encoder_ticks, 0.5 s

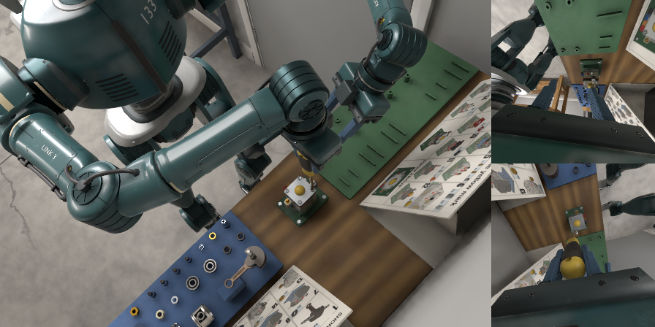R joints 98 -4 -83 68 -85 99 -14, 461 90 241, 0 0 -100, -100 5 0, 33. L joints 65 58 -62 100 -68 88 108, 417 198 160, -22 -54 -81, 93 -38 0, 60. Torso joints 479. Base. Camera 692 -94 888, -42 14 -89, 66 72 -20
3167,2000,1101,2817,1085,3172,1885,33,2790,2703,1342,3190,1280,3045,3281,60,479,0,0,2048

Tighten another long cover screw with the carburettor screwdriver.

3158,2002,1115,2828,1073,3181,1171,0,2789,2703,1342,3190,1280,3045,3281,60,480,0,0,2048
